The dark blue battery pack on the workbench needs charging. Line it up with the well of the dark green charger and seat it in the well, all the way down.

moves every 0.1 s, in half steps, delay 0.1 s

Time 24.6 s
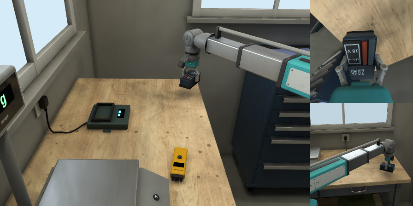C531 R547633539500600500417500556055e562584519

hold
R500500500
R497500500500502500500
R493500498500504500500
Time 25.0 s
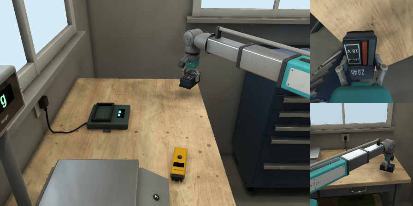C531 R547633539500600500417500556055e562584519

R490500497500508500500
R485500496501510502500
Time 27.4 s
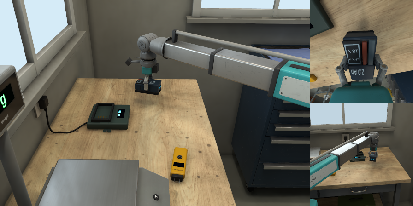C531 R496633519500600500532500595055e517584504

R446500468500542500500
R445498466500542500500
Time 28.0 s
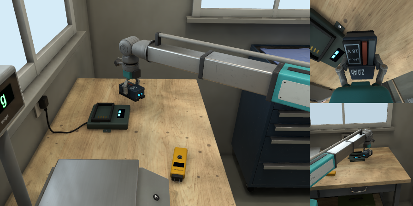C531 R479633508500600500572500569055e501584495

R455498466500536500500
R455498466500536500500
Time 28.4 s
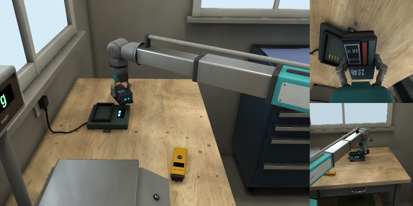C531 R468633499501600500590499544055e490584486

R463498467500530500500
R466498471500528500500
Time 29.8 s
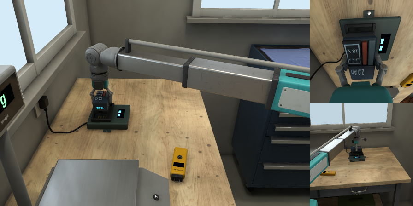C531 R453633485500600500600500500055e475584474

hold
hold
R502504499e500508500
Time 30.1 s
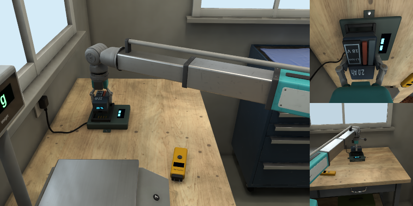C531 R453633485500600500600500500055e475584474

R502514499e500518500
R500520500e500524500
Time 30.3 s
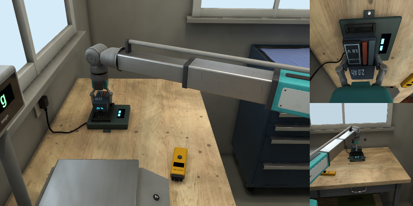C531 R453634485500600500600500500055e475584474

R500516500e498520501
Re500510500
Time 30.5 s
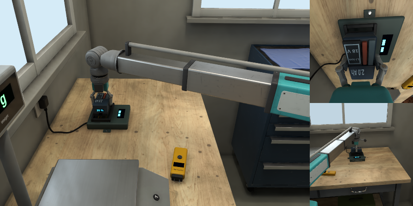C531 R452636485500600500600500500055e475587474

hold
hold
hold
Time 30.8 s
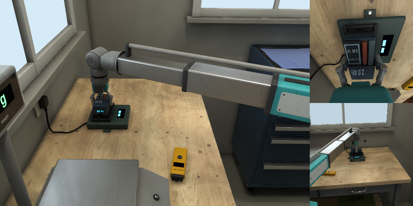C531 R453637485500600500600500500055e475588474

hold
R501498502
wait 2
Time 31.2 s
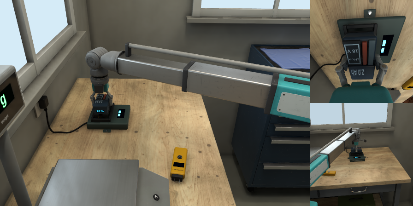C531 R453637485500600500600500500055e475588474

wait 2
R501500502
R500502500
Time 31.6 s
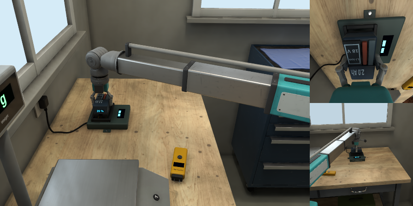C531 R453637485500600500600500500055e475588475

R500504500
R502504499
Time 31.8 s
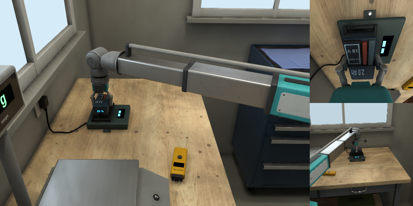C531 R453637485500600500600500500055e475588475

R502506499e500510500
R502508499e500510500
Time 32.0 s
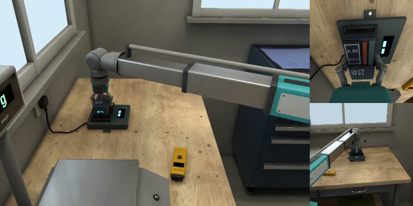C531 R453638485500600500600500500055e475589475

R500508500e498512501
R500508500e498510501
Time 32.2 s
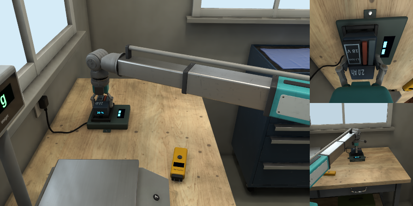C531 R453639485500600500600500500055e475590475

R500508500e498512501
R502508499e500512500
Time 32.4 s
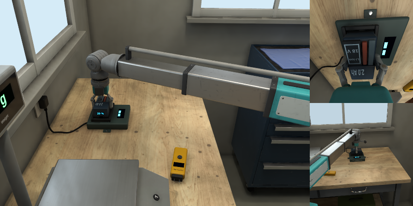C531 R453640485500600500600500500055e475591475

R502508499e500510500
R500506500e500510500
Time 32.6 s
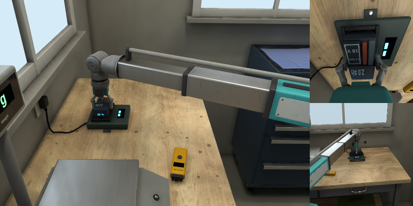C531 R453641485500600500600500500055e475592475

R500506500e498510501
R500496500
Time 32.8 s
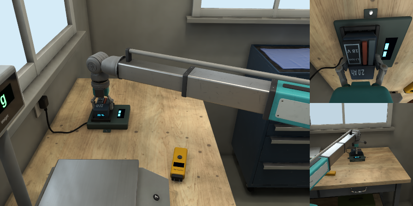C531 R453641485500600500600500500055e475592475

hold
hold
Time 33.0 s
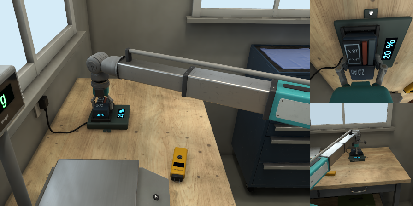C531 R452641485500600500600500500055e475593475

hold
hold
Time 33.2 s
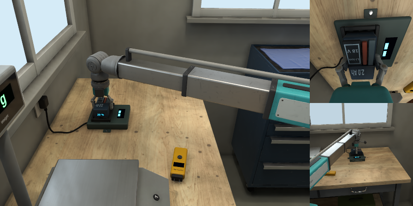C531 R453641485500600500600500500055e475592475

R500502500500500500515
hold
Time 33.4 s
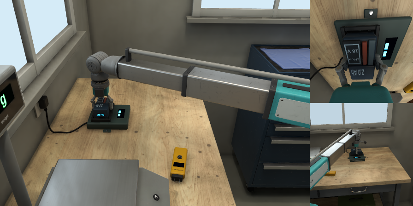C531 R453641485500600500600500500055e475592475

hold
hold
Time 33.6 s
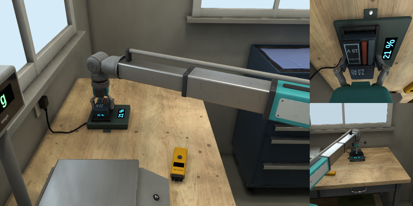C531 R453641485500600500600500500064e475592475

hold
hold
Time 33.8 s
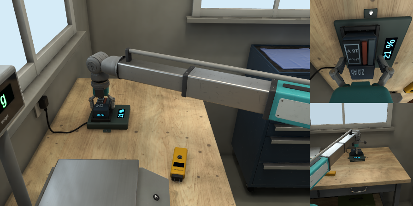C531 R453641485500600500600500500070e475592475

hold
hold
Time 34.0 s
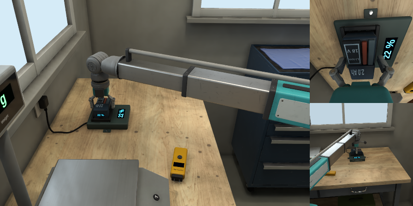C531 R453641485500600500600500500070e475592475

R500496500
R500486500e500486500
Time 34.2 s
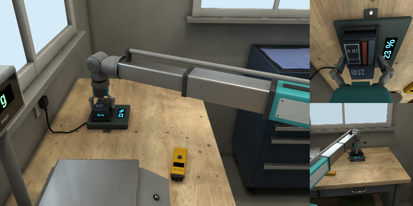C531 R453641485500600500600500500070e475592475

R500470500e500470500
R502454499e500460500
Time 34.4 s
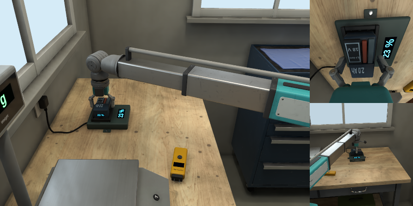C531 R453639485500600500600500500070e475591475

R502442499e500456500
R500442500e500454500
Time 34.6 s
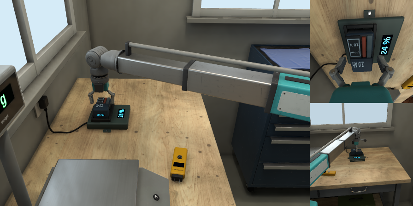C531 R453634485500600500600500500070e475587475

R500442500e500456500
R500442500e500456500
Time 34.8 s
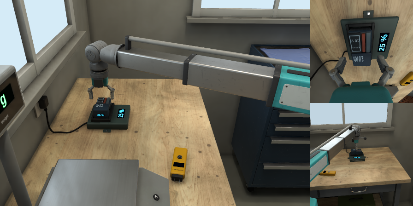C531 R453629485500600500600500500070e475582474

R500444500e500456500
R500450500e500456500
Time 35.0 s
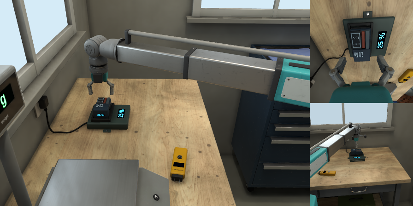C531 R453624485500600500600500500070e475577474

R500464500e500466500
hold
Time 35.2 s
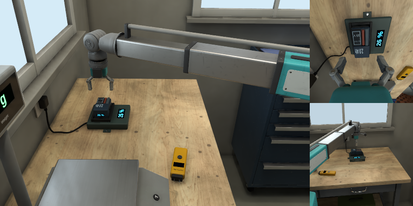C531 R453619485500600500600500500070e475570474

hold
hold
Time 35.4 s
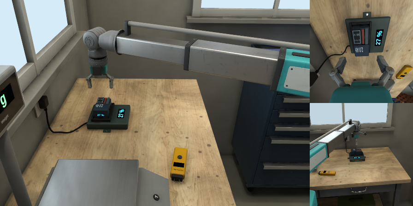C531 R453618485500600500600500500070e475570474

hold
hold
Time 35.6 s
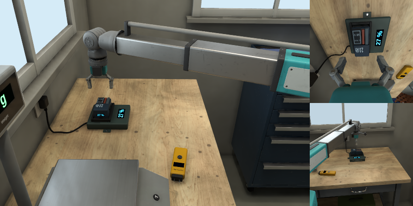C531 R453619485500600500600500500070e475570474

hold
hold
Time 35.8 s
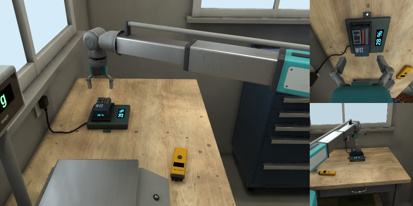C531 R453619485500600500600500500070e475570474

hold
hold
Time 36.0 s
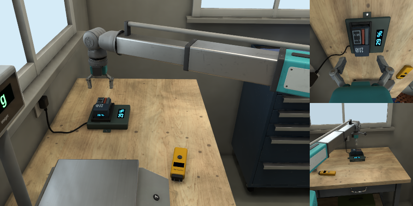C531 R453619485500600500600500500070e475570474

hold
hold
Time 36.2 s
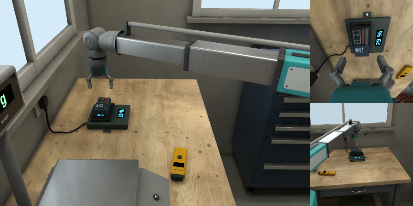C531 R453619485500600500600500500070e475570474

hold
hold
hold
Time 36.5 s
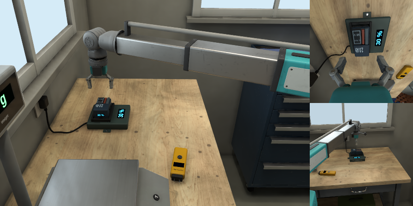C531 R453619485500600500600500500070e475570474

hold
hold
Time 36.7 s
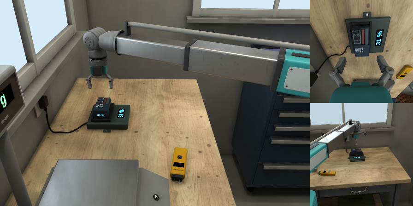C531 R453619485500600500600500500070e475570474

hold
hold
